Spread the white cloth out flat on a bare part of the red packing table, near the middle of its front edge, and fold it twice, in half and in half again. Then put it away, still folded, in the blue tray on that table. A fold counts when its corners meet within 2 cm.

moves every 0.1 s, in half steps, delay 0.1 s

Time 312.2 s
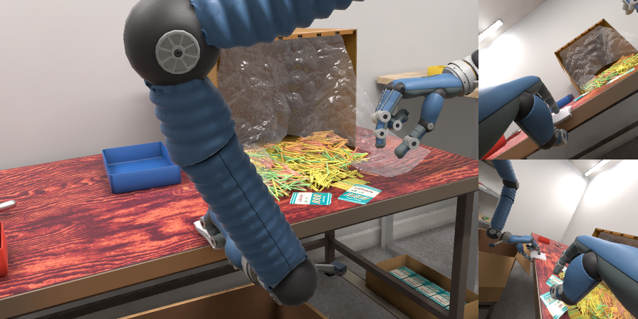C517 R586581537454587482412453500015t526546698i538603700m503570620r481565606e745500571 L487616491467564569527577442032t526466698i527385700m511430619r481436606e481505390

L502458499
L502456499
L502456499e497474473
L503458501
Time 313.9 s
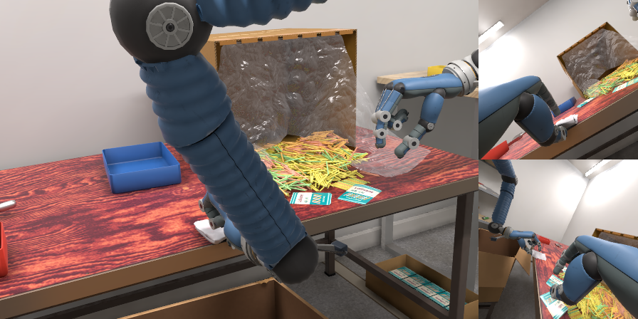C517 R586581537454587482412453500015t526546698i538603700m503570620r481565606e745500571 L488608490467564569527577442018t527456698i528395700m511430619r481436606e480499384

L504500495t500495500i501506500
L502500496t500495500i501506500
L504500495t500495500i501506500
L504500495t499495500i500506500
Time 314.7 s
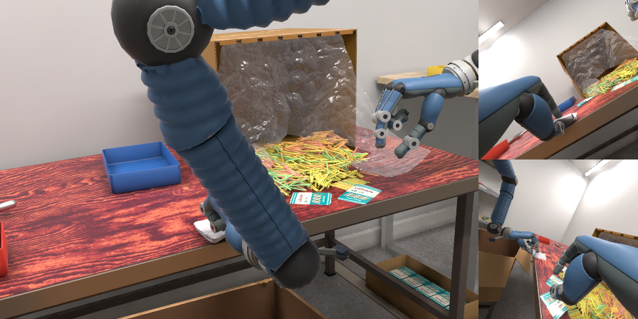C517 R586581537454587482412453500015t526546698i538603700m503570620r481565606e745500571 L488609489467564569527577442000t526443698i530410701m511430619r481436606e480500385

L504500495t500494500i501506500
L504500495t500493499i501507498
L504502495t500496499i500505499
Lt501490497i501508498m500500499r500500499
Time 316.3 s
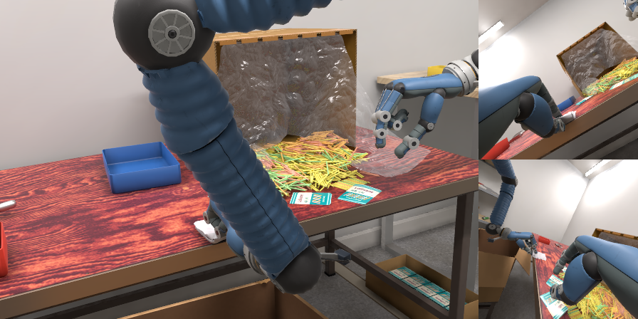C517 R586581537454587482412453500015t526546698i538603700m503570620r481565606e745500571 L488610488467565569527576441000t526441699i530414701m511429603r481432591e480499384

L488422522493498497500
L486416526492498495500
L482412531492498495500
L474412541492498495500
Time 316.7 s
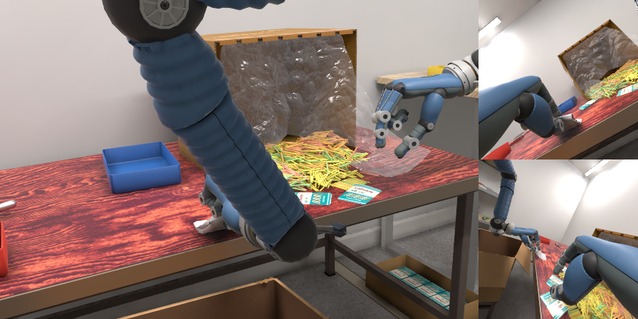C517 R586581537454587482412453500015t526546698i538603700m503570620r481565606e745500571 L486597493468569565530573438000t526441699i530414701m511428601r481431590e480488376

L467408552493496497500
L459404565495496496500
L454402573495494496500
L448406581495494496500
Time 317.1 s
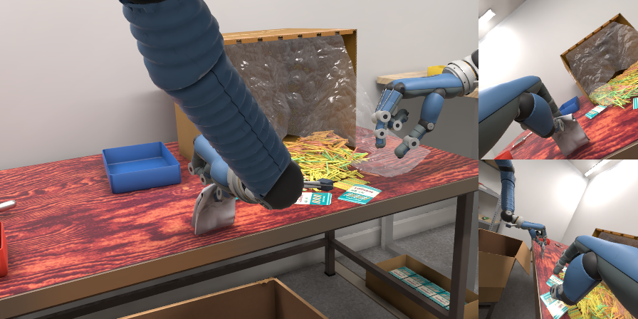C517 R586581537454587482412453500015t526546698i538603700m503570620r481565606e745500571 L480585501468572561533569436000t526442699i530414701m511428601r481431590e480480369

L445416588496494498500
L438432595497496499500
L433448603500496500500
L429460608500496500500e481514567
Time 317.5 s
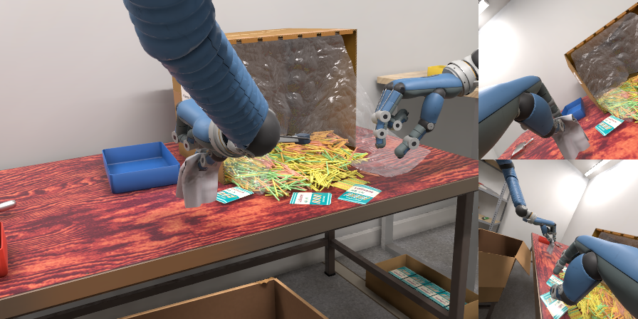C517 R586581537454587482412453500015t526546698i538603700m503570620r481565606e745500571 L471573515468575557537566434000t526442699i530414701m511428601r481431590e479478372

L428466610
L427470609500496500500
L429470608
L431470604500496500500
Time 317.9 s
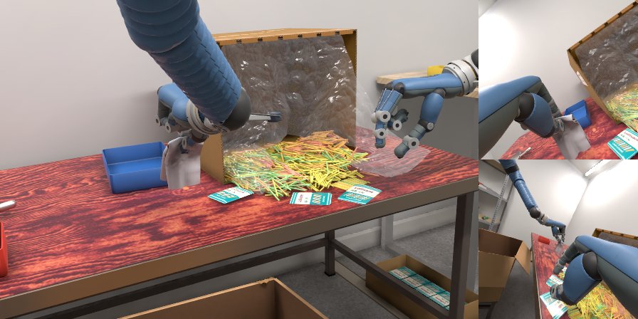C517 R586581537454587482412453500015t526546698i538603700m503570620r481565606e745500571 L457568536468576556538565434000t526442699i530414701m511428601r481431590e477480383

L438472595
L448476579499496503500
L459480562
L474486541
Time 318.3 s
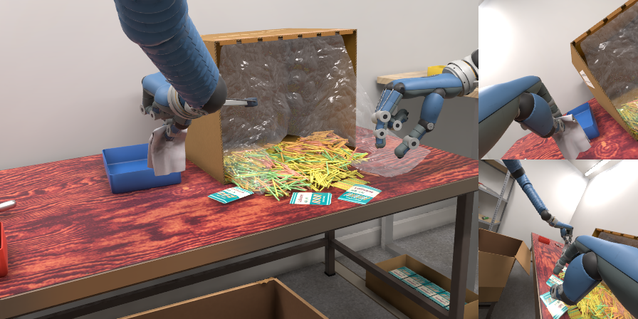C517 R586581537454587482412453500015t526546698i538603700m503570620r481565606e745500571 L448565550468577555539564434000t526442699i530414701m511428601r481431590e475480395

L485490521501498502500
hold
hold
hold
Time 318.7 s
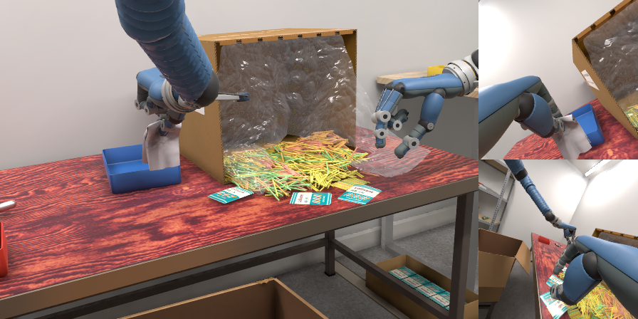C517 R586581537454587482412453500015t526546698i538603700m503570620r481565606e745500571 L446564553467577555539564434000t526442699i530414701m511428601r481431590e475480397

hold
hold
hold
hold
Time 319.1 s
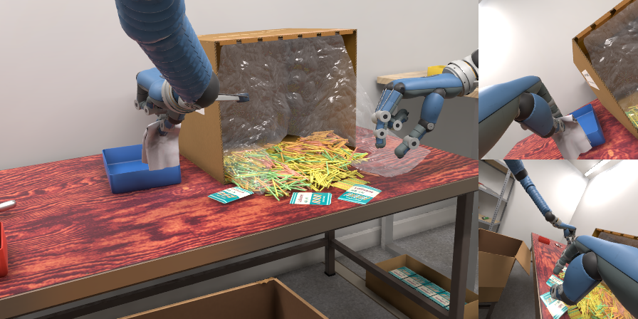C517 R586581537454587482412453500015t526546698i538603700m503570620r481565606e745500571 L446564553467577555539564434000t526442699i530414701m511428601r481431590e475480397

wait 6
R503484498502502499500t500495500i499504500 L494496516e500512522
R502472496502506496500t500487500i498512500 L482494535501500502500
R504458495502508496500t500480500i497520500 L470494560
R503450493503510493500t500476500i497524500 L460492578504500502500
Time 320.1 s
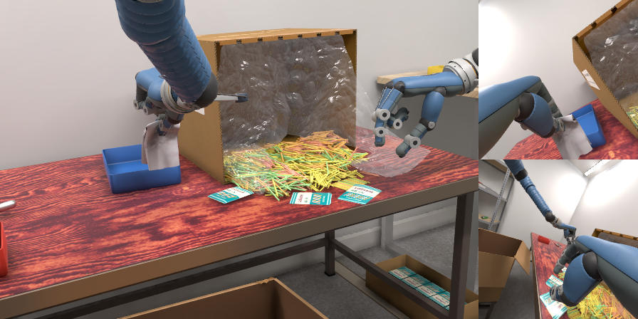C517 R586578537455588484411454502034t526533698i537616700m503570620r481565606e745498571 L443564558467576555539565434000t526442699i530414701m511428601r481431590e475482401

R503442493503512493500t500475500i501524500 L453490593504502502500
R502438492503514491500t500474500i502523500 L446488604
R502432492503514491500t500474500i497525500 L442486609504500502500e513528616
R502430492503514491500t501480500i496521499 L441486612505500504500e519534618
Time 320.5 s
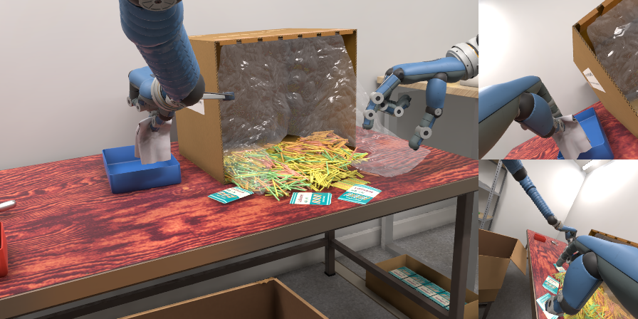C517 R586569536458590489409459509085t526499698i536650701m503570620r481565606e745493573 L434564574468576557538565435000t526442699i530414701m511428601r481431590e476484416

R502430492503514491500t501487499i495513498 L441488612505500504500e526540621
R503430491503514491500t500491498i496509497 L443488611e534544626
R503432491503514491500i499504499 L441486612505500504500
R503434491503514491500t500496499i498503499e468452513 L445486610506500506500
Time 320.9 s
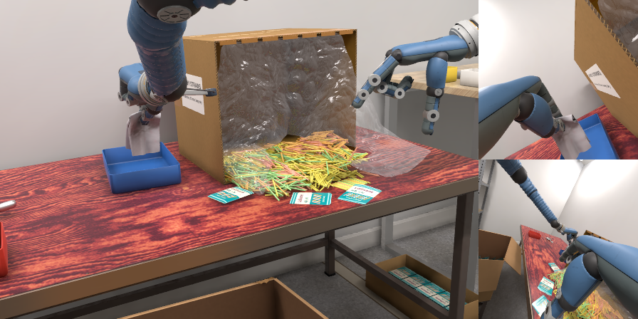C517 R586558536462592494408463516108t526484697i531666698m503570620r481565606e742485575 L424563594468575559536567435000t526442699i530414701m511428601r481431590e480489435

R503444491502512492500i498500500 L450488596
R502452492502510492500i497501500 L458490582
R503458493501508494500 L465492563505496504500e567550614
R501462494501506494500 L473494551e567538607
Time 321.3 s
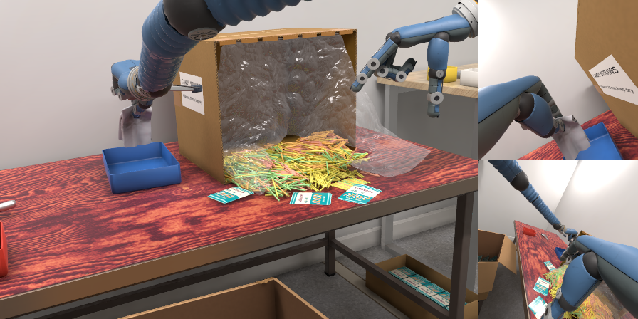C517 R587551535466594498408467522111t527482696i529668697m503570620r481565606e738479577 L417562608468573560535568435000t526442699i530414701m511428601r481431590e488497453

R502468496502506496500i499499500 L482496535e561526594
hold
hold
Ri499500500m501500500
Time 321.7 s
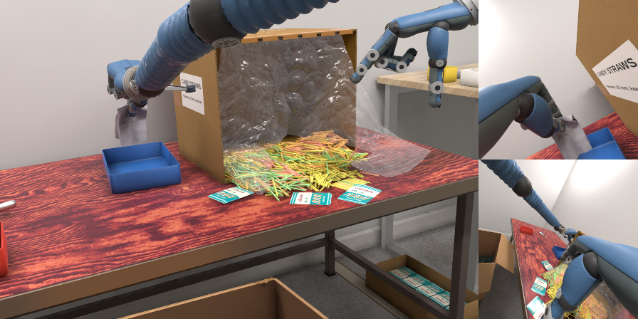C517 R586546535468595500408469525111t527482696i528667697m503570620r481565606e736476577 L413562614467573561535569436000t526442699i530414701m511428601r481431590e494499462

L508490495
Ri499500500
R503498498
hold
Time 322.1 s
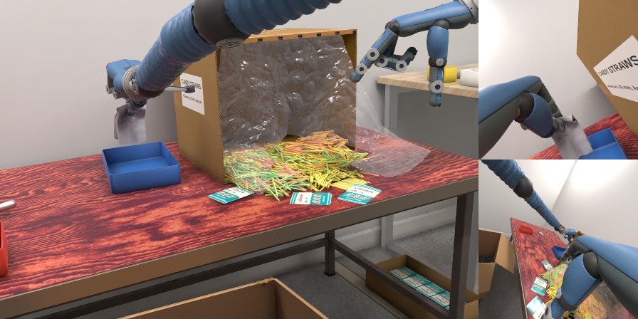C517 R587546535468595500408469524111t527482696i528668697m504570620r481565606e736476577 L412562615467572561535569437000t526442699i530414701m511428601r481431590e495499463

hold
Rm501500500
hold
hold
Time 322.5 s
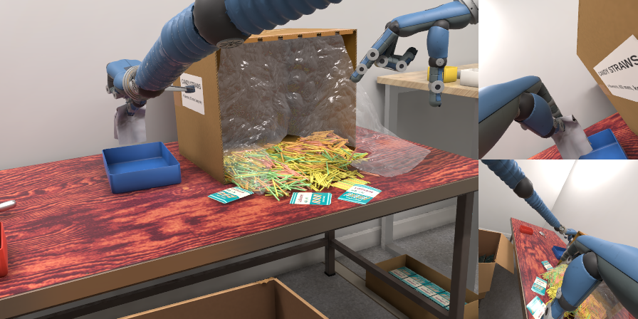C517 R587546535468595500408469524111t527482696i527668697m504570620r481565606e736476577 L412562615466572561535569437000t526442699i530414701m511428601r481431590e495499463

R503500498 L515494493
R503510498e496514500 L515504493e510520512
R503528498m501500500e496532500 L513522491e510536512
R503548498e496548500 L512542492e514552517
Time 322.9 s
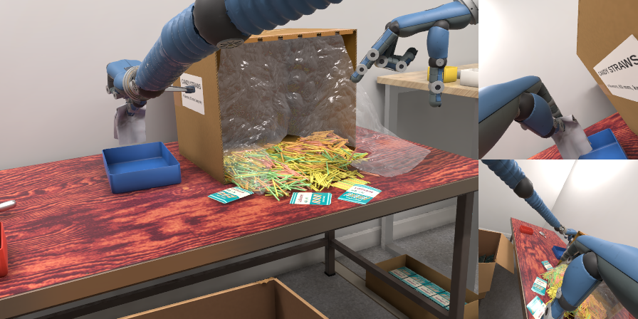C517 R587547535468595500408469524111t527482696i527668697m505570620r481565606e736477577 L413563615466572561535569437000t526442699i530414701m511428601r481431590e495501463

R503562498m502500500e496560500 L512556492e516564521
R502562499e496560500 L510554493501500502500e516564521
R503556498m502501500e497558499 L510548493e514562517
R503552498e497556499 L512544492e511560514
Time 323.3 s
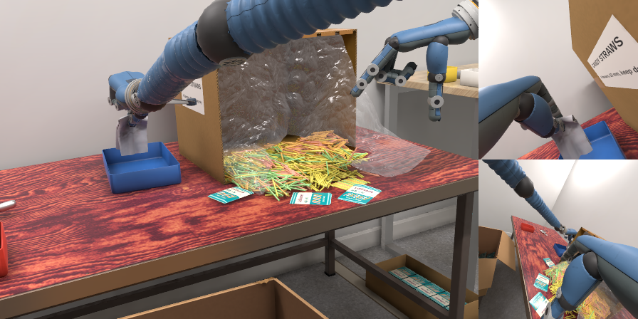C517 R587558534468595500408469524111t527482696i527667697m507570619r481565606e736487577 L412574615466572561535570437000t526442699i530414701m511428601r481431590e496510464

R503548498m501500500e496552500 L513542491e510558512
R502540499m501500500e496544500 L512536492e507552510
R502524499m501500500e497532502 L512520492e503540505
R502510499m501500500 Le503524505
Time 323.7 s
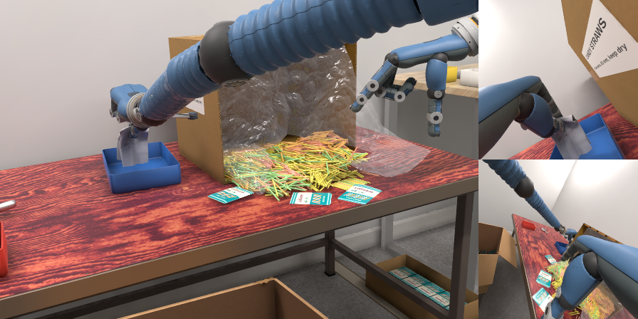C517 R587566534468595500408469524111t527482696i527667697m509570619r481565606e736495577 L413582615466572561535570437000t526442699i530414701m511428601r481431590e495518463

Rm501500500
hold
Rm501500500
hold
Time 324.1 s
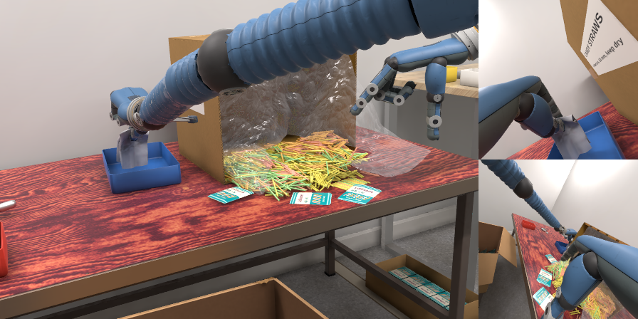C517 R587566534468595500408469524111t527482696i527667697m510570619r481565606e736496577 L413582615466572561535570437000t526442699i530414701m511428601r481431590e495519462

hold
hold
L515506486
L519522478499502498500
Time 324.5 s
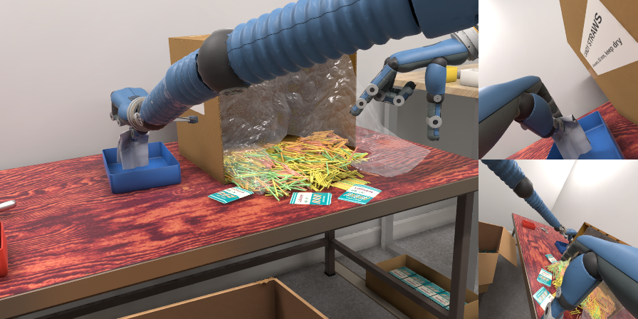C517 R587566534468595500408469524111t527482696i527667697m510570619r481565606e736496577 L413582615466572561535570437000t526442699i530414701m511428601r481431590e495519462

L523534466496502498500
L528536455496502498500
L533538448493502497500
L534540442492504495500
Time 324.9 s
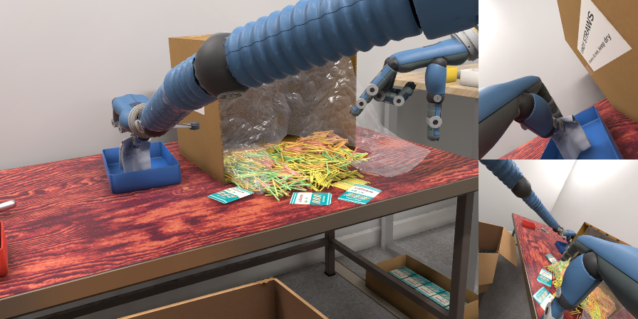C517 R586566534468595500408469524111t527482696i527667697m510570619r481565606e736496577 L415590609467573560535568436000t526442699i530414701m511428601r481431590e492521456

L534540445492506495500
L531540449491506494500
L529538457491504494500
L527536464490504495500e497512485
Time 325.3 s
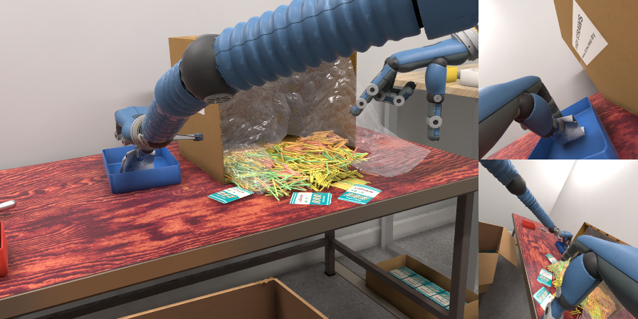C517 R587566534468595500408469524111t527482696i527667697m510570619r481565606e736496577 L419597602470576557535565432000t526442699i530414701m511428601r481431590e488520449

L524532470491504497500
L520532473490504495500
L515530476492504495500
L514524481492502495500
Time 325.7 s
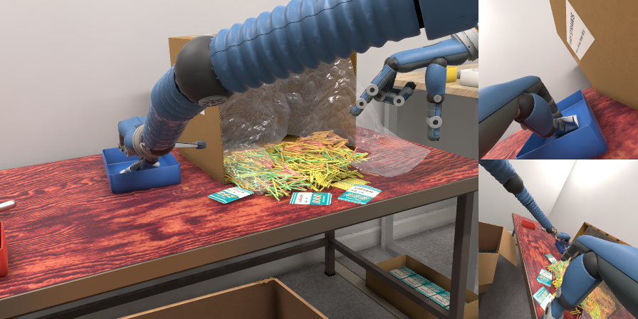C517 R587566534468595500408469524111t527482696i527667697m510570619r481565606e736496577 L421604597473580554536560429000t526442699i530414701m511428601r481431590e487521446

L511516488
hold
hold
Lt501486496
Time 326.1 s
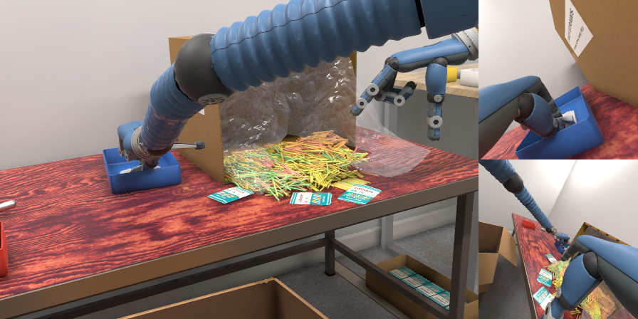C517 R587566534468595500408469524111t527482696i527667697m510570619r481565606e736496577 L422606595476583551537556426000t526441699i530413701m511428601r481431590e487520447

L511502495
hold
hold
hold
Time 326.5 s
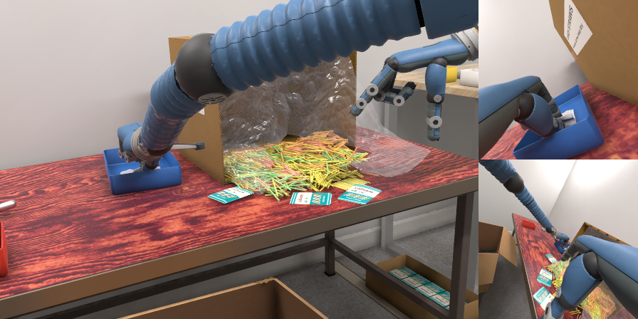C517 R587566534468595500408469524111t527482696i527667697m510570619r481565606e736496577 L422607595476583550537556426000t526441699i530413701m511428601r481431590e487520447

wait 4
L512496497497502499500
L512494497491502497500
L512488497483502492500
L512482497477500491500
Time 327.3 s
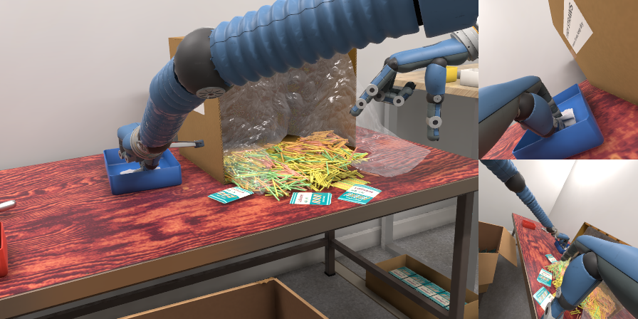C517 R586566535468595500408469524111t527482696i527667697m510570619r481565606e736496577 L422608595479587545538549422000t526441699i530414701m511428601r481431590e486515449

L511476498474500489500
L505474497468500487500
L498474494464500485500
L500476493464502485500e549460594
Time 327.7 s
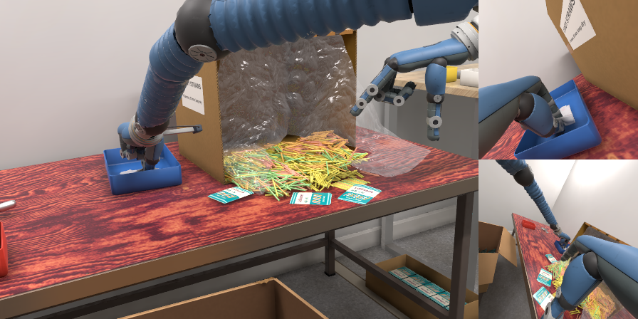C517 R587566534468595500408469524111t527482696i527667697m510570619r481565606e736496577 L424607593487595529541532415000t526441699i530414701m511428601r481431590e488501459

L502480492465502487500e553486590
L506484491471502488500e551510579
L508486495478500492500
L508490495486500497500
